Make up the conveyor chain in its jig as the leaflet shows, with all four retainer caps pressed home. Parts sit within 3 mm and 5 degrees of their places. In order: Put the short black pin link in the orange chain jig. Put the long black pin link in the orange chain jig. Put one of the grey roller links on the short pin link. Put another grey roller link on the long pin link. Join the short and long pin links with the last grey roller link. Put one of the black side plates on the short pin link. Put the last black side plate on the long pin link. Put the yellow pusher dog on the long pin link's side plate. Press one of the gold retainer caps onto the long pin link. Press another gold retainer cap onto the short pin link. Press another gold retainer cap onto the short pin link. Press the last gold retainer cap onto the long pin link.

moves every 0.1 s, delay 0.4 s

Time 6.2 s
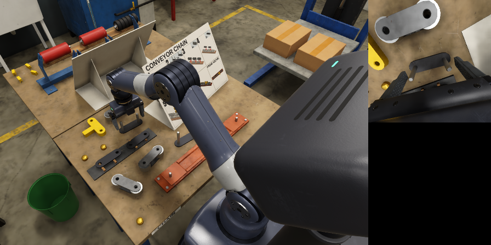C550 R443707421500600500580500561110e497607370

R501498500500500500490
R501494500500500501490
R502486500500500501490
R508476496
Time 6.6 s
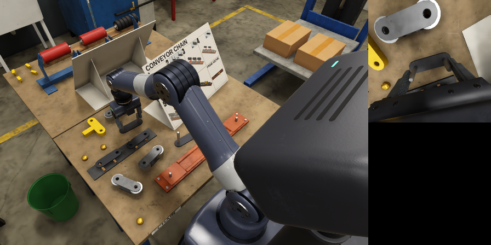C550 R443707421501600500580499561087e496607370

R516469490500499500500
R526468484500498500500
R535473478
R541478474500498499500
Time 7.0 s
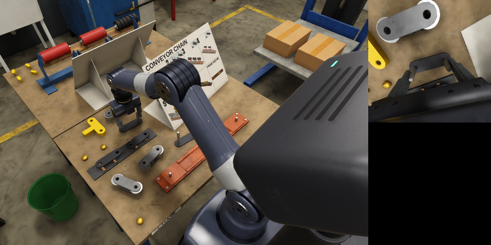C550 R443705421500600500580500561087e497606369

R544483471
R545486469500498500500
R545487470499498500500
R545487471499498500500
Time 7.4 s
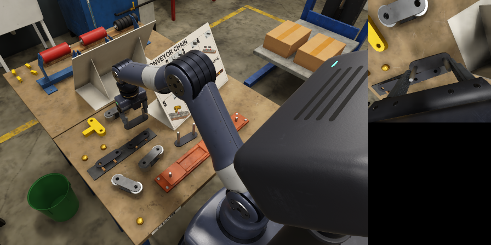C550 R451694416500600500578500562087e507594362

R544488471500498499500
R543488470500498499500
R545489469
R546493470500498500500
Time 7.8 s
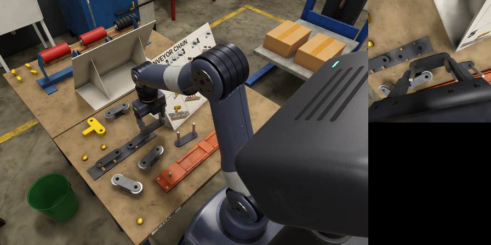C550 R473686402500600500576500565087e521582350

R545501471500498500500
R538513476
R527524483499499499500
R514528491499498499500
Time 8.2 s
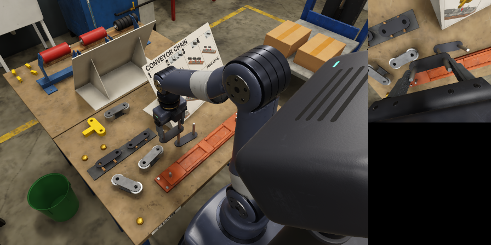C550 R492682390500600500575500567087e536575336

R506526497
R502518499
R501511499
R500505499
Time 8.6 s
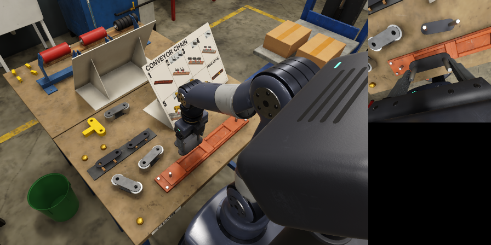C550 R508687380500600500573500568087e544573327

R500501500
hold
hold
hold
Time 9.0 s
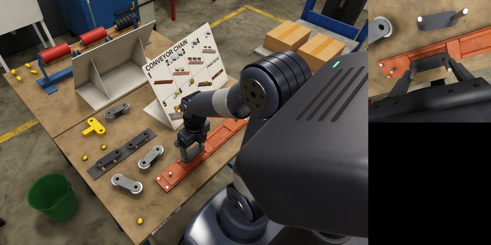C550 R509695379501600500572500569087e540574332

hold
R500500501
hold
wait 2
R500506500501499500500
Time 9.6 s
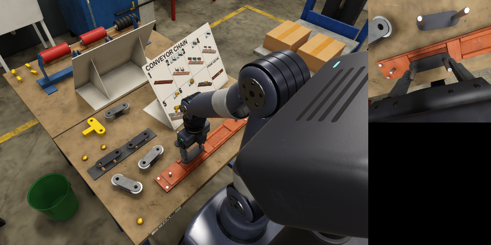C550 R509696379500600500572500569087e540574333

R499513499
R500514499
R501511499
R500508500500500501500
R500506500
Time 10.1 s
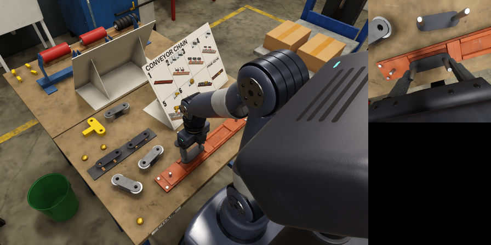C550 R509698379500600500572499570087e539574334

R501504500
hold
hold
R500499500
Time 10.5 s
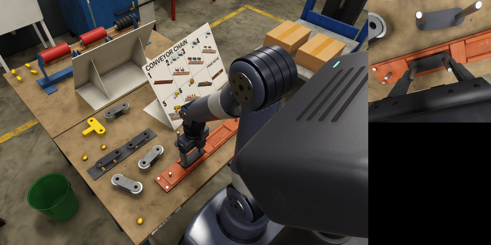C550 R509703379500600501572499570087e536575338

hold
hold
R501499500
R501500500500500500523
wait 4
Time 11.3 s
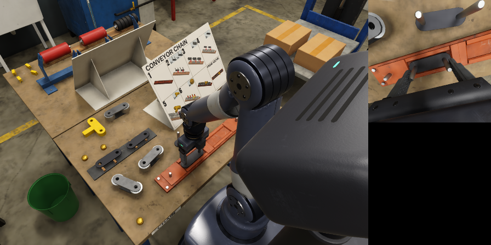C550 R509704379500600501572500570087e536576339

hold
R500499500
R501494500
R501487500
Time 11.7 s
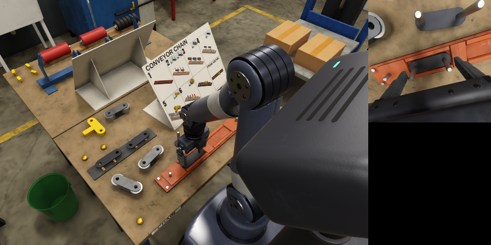C550 R509704379500600501572500570110e536576339

R500477503500501500500
R498470508500502500500
R495474522500504500500
R492483538499506500500
R491491543499507500500
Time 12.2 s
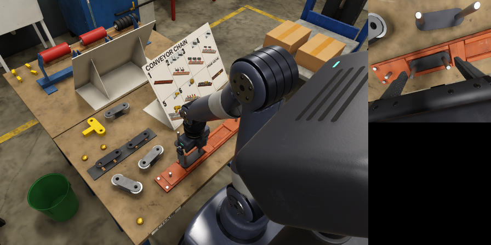C550 R509701379500600501572500570110e537575336

R492496538499506500500
R494499529500505500500
R495499523500504500500
R497499514
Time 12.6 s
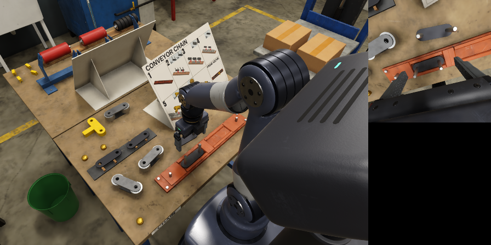C550 R507691388500600500576500565110e539575335

R499499508501501500500
R500500504501501500500
hold
hold
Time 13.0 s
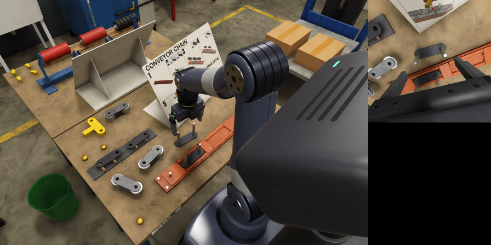C550 R503690402500600499580501559110e535577345

hold
R501506499
R501513498
R500518498
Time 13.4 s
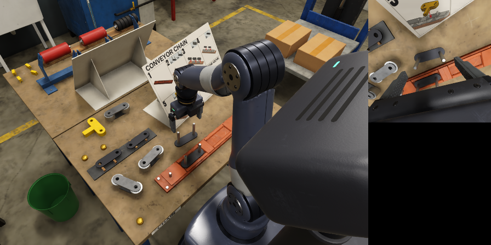C550 R503690404500600500581500558110e534578346

R499519499
R500517499
R500514499
R500510500
R501506501
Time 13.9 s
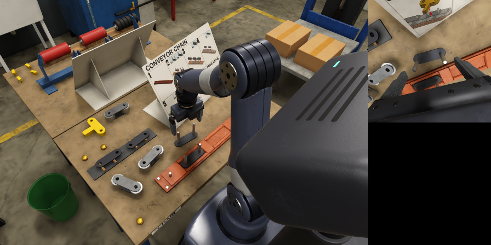C550 R503695404500600500581500558110e533579349

R501503500
hold
hold
hold
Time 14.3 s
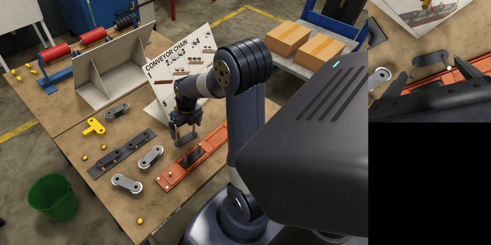C550 R503701403500600500581500558110e530581353

R501499500500500500460
R501499500500500500460
R500500500500500500460
R500500500500500500460
R500500500500500500460
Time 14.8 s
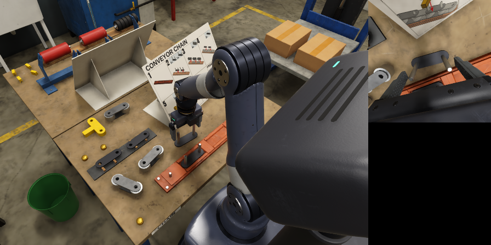C550 R503702403500600500581500558110e530581353

R501499500500500500490
R501495499500500500490
R503487499500499500490
R511482499500498500500
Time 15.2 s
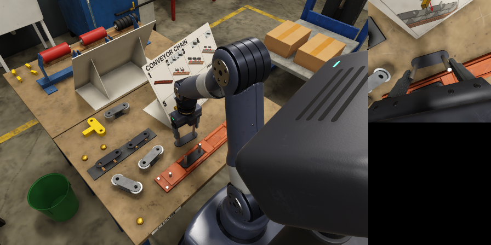C550 R503702404500600500581500558087e530581354

R524480500500497500500
R537483500500495500500
R547488501500494500500
R549492501500494500500
